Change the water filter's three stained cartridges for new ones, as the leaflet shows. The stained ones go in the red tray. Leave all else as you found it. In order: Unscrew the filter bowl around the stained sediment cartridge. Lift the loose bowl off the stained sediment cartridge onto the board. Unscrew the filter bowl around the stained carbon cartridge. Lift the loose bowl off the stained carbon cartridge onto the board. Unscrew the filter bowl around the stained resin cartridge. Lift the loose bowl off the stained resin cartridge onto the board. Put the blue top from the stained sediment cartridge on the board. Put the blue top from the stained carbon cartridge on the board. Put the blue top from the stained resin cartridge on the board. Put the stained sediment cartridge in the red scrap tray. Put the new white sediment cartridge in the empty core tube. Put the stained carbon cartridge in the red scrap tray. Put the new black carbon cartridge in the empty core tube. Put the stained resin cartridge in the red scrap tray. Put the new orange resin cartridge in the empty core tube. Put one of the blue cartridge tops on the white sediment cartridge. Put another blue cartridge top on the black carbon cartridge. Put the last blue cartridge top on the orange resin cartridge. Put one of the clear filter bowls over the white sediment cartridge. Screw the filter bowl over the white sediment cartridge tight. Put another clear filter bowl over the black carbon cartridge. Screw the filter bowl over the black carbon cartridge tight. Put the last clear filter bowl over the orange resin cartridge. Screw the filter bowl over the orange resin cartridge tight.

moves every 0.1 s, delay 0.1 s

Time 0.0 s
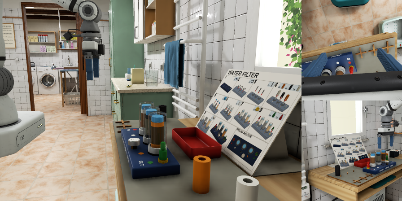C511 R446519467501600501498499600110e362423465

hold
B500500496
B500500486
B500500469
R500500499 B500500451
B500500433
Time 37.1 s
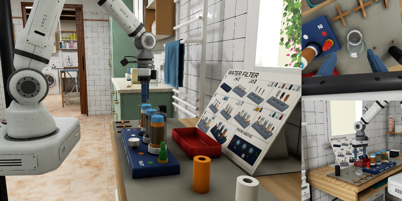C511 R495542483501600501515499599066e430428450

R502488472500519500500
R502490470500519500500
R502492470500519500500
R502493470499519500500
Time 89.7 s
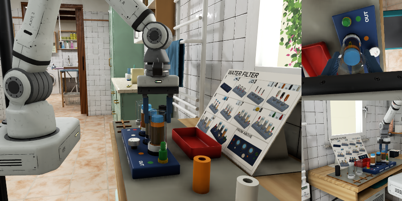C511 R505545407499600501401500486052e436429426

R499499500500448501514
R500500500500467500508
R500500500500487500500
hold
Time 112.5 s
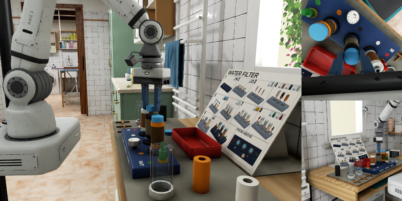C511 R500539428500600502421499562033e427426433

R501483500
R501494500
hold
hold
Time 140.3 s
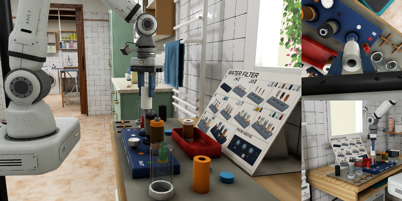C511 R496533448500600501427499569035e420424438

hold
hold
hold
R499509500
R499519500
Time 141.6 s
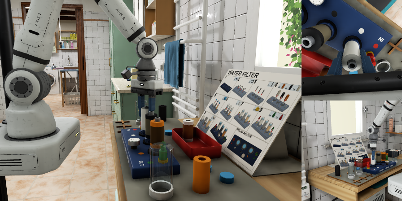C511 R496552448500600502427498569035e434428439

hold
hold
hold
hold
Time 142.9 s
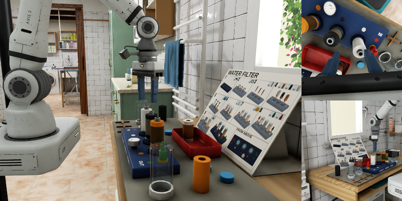C511 R498535438500600502438499578053e423425436

R507509467499505500500
R505514481499504500500
R502511492
hold
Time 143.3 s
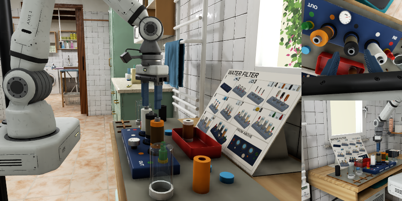C511 R500539428500600502443499582053e428426433

hold
R500500501
hold
hold
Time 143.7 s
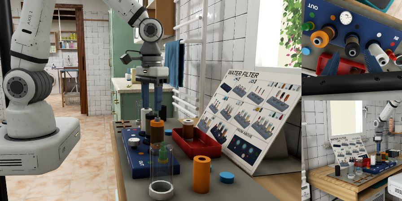C511 R500540428500600501443499582053e428426433

R499512501
R499524501
R499529501
R499526501
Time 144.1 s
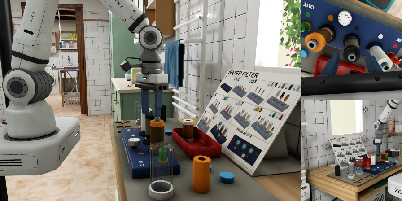C511 R500546428500600501443499582053e431427433

R499516501
hold
hold
hold
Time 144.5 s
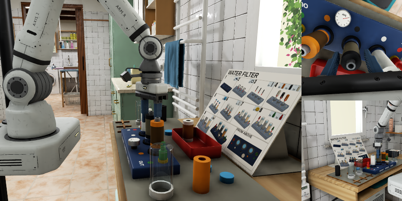C511 R500552429500600501443499582053e436428433

hold
R501500500500500500473
hold
hold
R500500500
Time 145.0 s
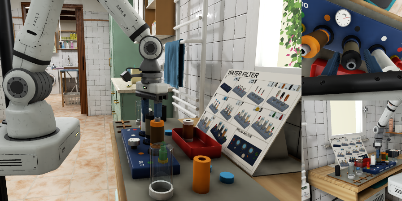C511 R500552429500600501443499582042e436428433

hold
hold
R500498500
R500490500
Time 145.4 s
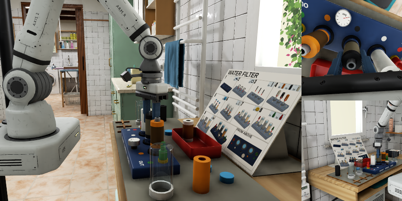C511 R500552429500600501443499582035e436428433

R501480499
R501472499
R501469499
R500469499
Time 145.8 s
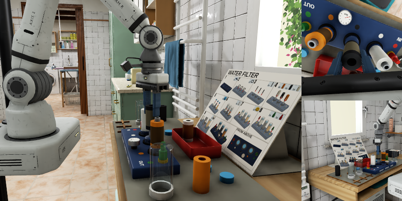C511 R500543428501600501443499582035e431427433

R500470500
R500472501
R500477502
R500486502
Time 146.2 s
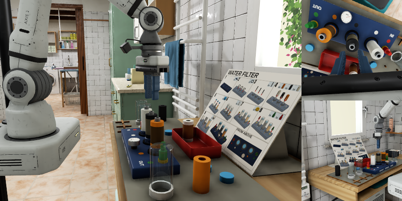C511 R500529429501600501443499582026e422424434

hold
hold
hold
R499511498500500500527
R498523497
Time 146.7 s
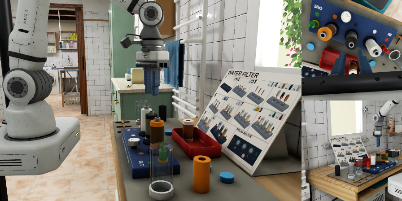C511 R500528429500600501443499582026e422425434

R499527499
R499523501
R499514501
hold
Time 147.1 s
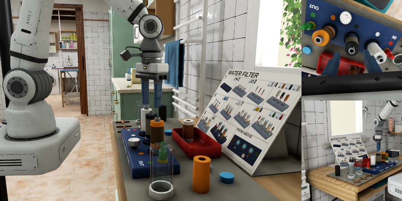C511 R500539428500600501443499582053e427426433

hold
hold
R500512501
R501523502
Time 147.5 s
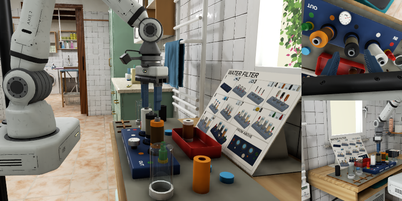C511 R500541429500600501443499582053e428426433

R502529502
R502526500
R501516499
hold
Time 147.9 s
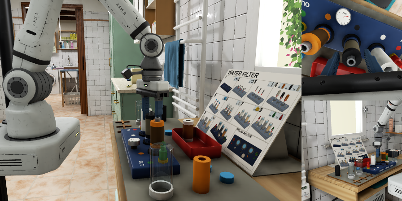C511 R501551429500600501443499582053e435428433

hold
R499499500
R500500500500500500473
hold
hold
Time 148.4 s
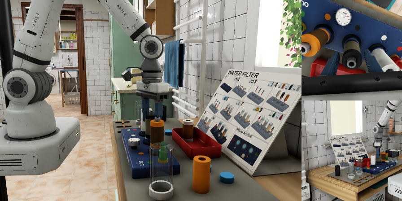C511 R501551429500600501443499582053e436428433

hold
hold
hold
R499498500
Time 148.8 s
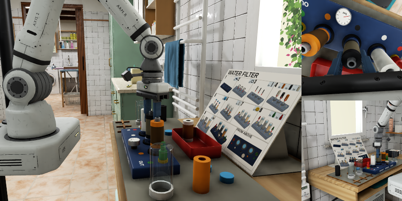C511 R501551429500600501443499582035e436428433

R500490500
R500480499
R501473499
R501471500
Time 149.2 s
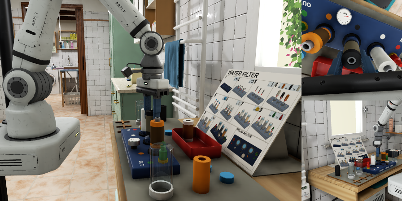C511 R501547429500600501443499582035e433427433

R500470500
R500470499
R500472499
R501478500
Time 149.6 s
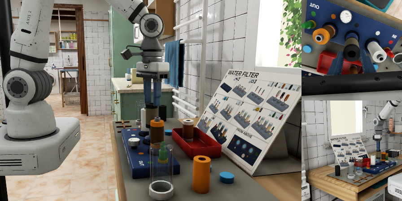C511 R501535428501600501443499582036e425425434

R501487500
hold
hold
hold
